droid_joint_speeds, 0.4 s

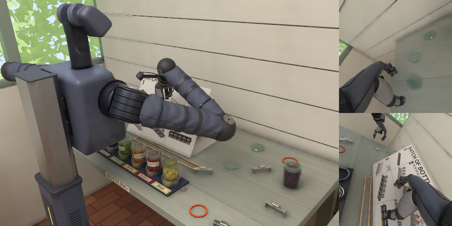R joints 61 31 -50 135 66 -93 31, 373 -24 197, 0 0 -100, 54 84 0, 73, tips 15 3 125, 23 91 126, 7 91 125, -10 40 66, -21 39 59. L joints 87 109 -101 131 49 -57 61, 370 472 92, 0 0 -100, -91 -42 0, 67, tips 15 -6 124, 24 -87 125, 7 -87 125, -10 -40 66, -21 -39 60. Torso joints 690. Base. Camera -445 -961 700, 62 68 -40, 72 -69 -6

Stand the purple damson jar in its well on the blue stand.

[-0.22, 0.73, 0.47, 0.13, 0.28, 0.13, -0.14, 0.18, 0.000, 0.000, 0.000, 0.000, 0.000, 0.000, 0.000, 0.000, 0.000, 0.000, 0.000, 0.000, 0.000, 0.000, 0.000, 0.00, 0.00, 0.00, -0.01, 0.01, 0.01, -0.01, 0.30, 0.000, 0.000, 0.000, 0.000, 0.000, 0.000, 0.000, 0.000, 0.000, 0.000, 0.000, 0.000, 0.000, 0.000, 0.000, 0.000, 0.000, 0.000, 0.000]
